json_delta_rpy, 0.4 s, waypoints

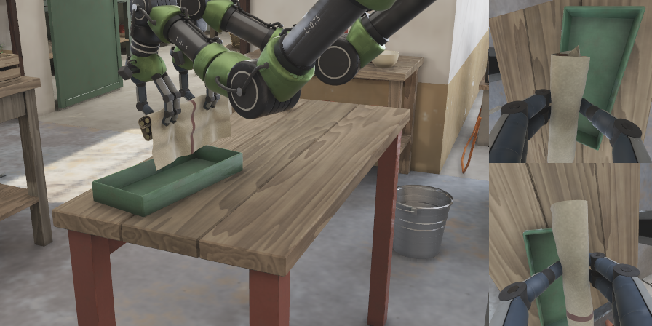R 654 -73 160, -34 0 -94, -94 0 34, 12, tips 0 -14 144, 12 15 146, -12 15 146. L 652 79 158, -34 0 -94, 94 1 -34, 14, tips 0 14 144, 12 -16 147, -12 -17 146. Base. Camera -221 1077 511, 52 -79 -33, -84 -55 -1

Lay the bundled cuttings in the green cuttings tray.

{"right": {"position": {"x": 3.9, "y": 13.3, "z": 0.1}, "rotation": {"roll": 0.1, "pitch": -0.6, "yaw": 0.0}, "grip": 0.00, "thumb": {"thumb_x": 0.0, "thumb_y": 7.4, "thumb_z": -2.8}, "index": {"index_x": 0.0, "index_y": -4.9, "index_z": -2.3}, "middle": {"middle_x": 0.0, "middle_y": -5.9, "middle_z": -1.9}}, "left": {"position": {"x": 5.2, "y": 13.5, "z": 0.1}, "rotation": {"roll": 0.1, "pitch": -0.8, "yaw": 0.0}, "grip": 0.01, "thumb": {"thumb_x": 0.0, "thumb_y": -7.5, "thumb_z": -2.8}, "index": {"index_x": 0.0, "index_y": 6.3, "index_z": -2.3}, "middle": {"middle_x": 0.0, "middle_y": 6.8, "middle_z": -2.3}}, "base": {"forward": 0.0, "left": 0.2, "turn_left": 0.0}}
